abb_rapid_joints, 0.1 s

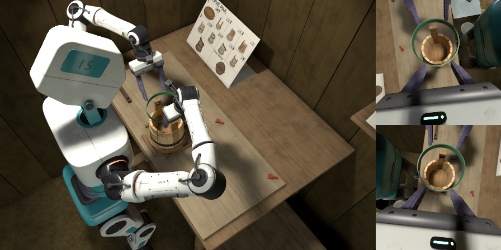R joints 130 41 -105 116 -51 70 -20, 354 -62 242, 0 34 -94, 100 0 0, 81. L joints 128 47 -102 118 -52 76 -22, 353 100 244, -1 -33 -94, -100 -1 1, 81. Torso joints 380. Base. Camera 2 -705 1299, 30 47 -83, 84 -54 0
T_ROB_R: MoveAbsJ [130.5,41.0,-104.8,116.3,-50.5,69.8,-20.4], vmax, fine, tool0;
T_ROB_R: g_MoveTo 81.0;
T_ROB_L: MoveAbsJ [128.2,47.4,-101.8,117.6,-52.3,75.5,-21.8], vmax, fine, tool0;
T_ROB_L: g_MoveTo 80.8;
Set_torso [380.5];
Set_base [0.0,0.0,0.0];

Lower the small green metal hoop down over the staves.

T_ROB_R: MoveAbsJ [127.8,45.7,-104.8,119.4,-51.8,64.9,-21.9], vmax, fine, tool0;
T_ROB_R: g_MoveTo 80.3;
T_ROB_L: MoveAbsJ [129.0,43.1,-101.6,115.9,-52.0,76.8,-20.1], vmax, fine, tool0;
T_ROB_L: g_MoveTo 80.1;
